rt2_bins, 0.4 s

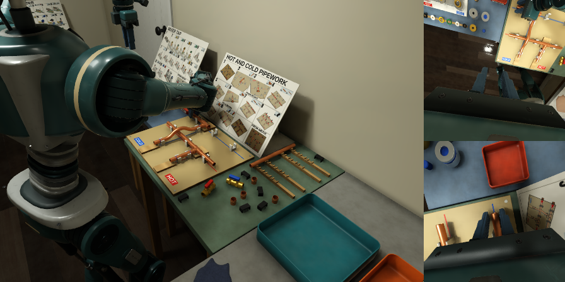R 614 -1 37, 15 34 -93, 92 -40 0, 23. L 444 151 363, 0 0 -100, -40 -92 0, 30. Base. Camera -301 -658 683, 70 43 -58, 53 -85 1

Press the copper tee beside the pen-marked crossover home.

0 128 127 132 128 128 128 193 128 128 128 128 128 128 185 128 128 128
